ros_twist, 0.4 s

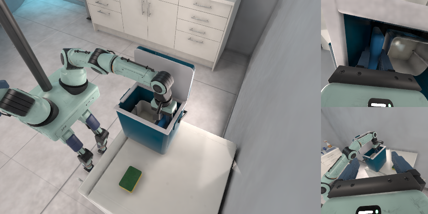R 194 -252 446, 76 64 -13, 64 -77 -6, 94. L 582 76 171, 10 0 -100, -99 2 -10, 30. Camera 761 -360 877, -26 55 -79, 89 45 3

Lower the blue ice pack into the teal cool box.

right_twist: {linear: {x: 0.000, y: 0.000, z: 0.000}, angular: {x: 0.00, y: 0.00, z: 0.00}}
right_gripper: {position: 0.094}
left_twist: {linear: {x: 0.003, y: 0.002, z: -0.001}, angular: {x: 0.00, y: 0.01, z: 0.00}}
left_gripper: {position: 0.045}
